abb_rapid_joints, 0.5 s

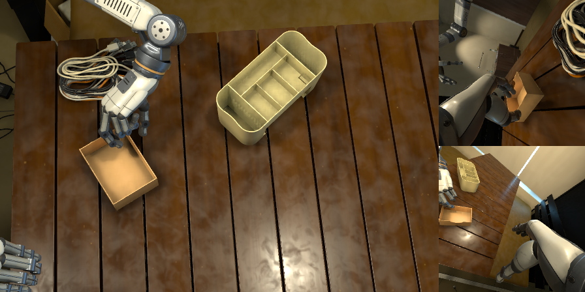R joints 99 26 -73 75 -95 76 -168, 550 -39 303, 0 0 -100, 79 62 0, 96, tips 15 -12 123, 21 106 124, 4 106 125, -13 107 122, -28 104 102. L joints 43 49 -28 57 110 -90 -129, 491 275 73, 45 -35 -82, 38 91 -17, 37, tips 15 -21 124, 23 -73 125, 6 -73 126, -10 -41 66, -21 -39 60. Torso joints 605. Camera 879 44 1266, -19 26 -95, 76 65 2
T_ROB_R: MoveAbsJ [98.9,26.3,-73.4,74.8,-95.1,75.6,-168.4], vmax, fine, tool0;
T_ROB_R: g_MoveTo 96.0;
T_ROB_R: Set_thumb [14.9,-11.9,123.1];
T_ROB_R: Set_index [21.1,105.6,124.2];
T_ROB_R: Set_middle [4.0,106.2,125.3];
T_ROB_R: Set_ring [-12.5,106.7,121.6];
T_ROB_R: Set_little [-28.1,104.3,102.2];
T_ROB_L: MoveAbsJ [42.6,48.5,-28.2,57.2,110.4,-89.7,-129.4], vmax, fine, tool0;
T_ROB_L: g_MoveTo 36.7;
T_ROB_L: Set_thumb [14.6,-21.0,124.4];
T_ROB_L: Set_index [23.3,-72.7,125.0];
T_ROB_L: Set_middle [6.3,-72.5,125.5];
T_ROB_L: Set_ring [-9.7,-40.5,65.7];
T_ROB_L: Set_little [-21.3,-38.7,59.7];
Set_torso [605.4];

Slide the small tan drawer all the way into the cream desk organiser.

T_ROB_L: MoveAbsJ [42.2,47.5,-28.5,55.5,109.5,-89.1,-131.0], vmax, fine, tool0;
T_ROB_L: g_MoveTo 36.8;
T_ROB_L: Set_thumb [14.7,-20.7,124.4];
T_ROB_L: Set_ring [-9.7,-40.5,65.8];
T_ROB_L: Set_little [-20.9,-38.8,59.4];
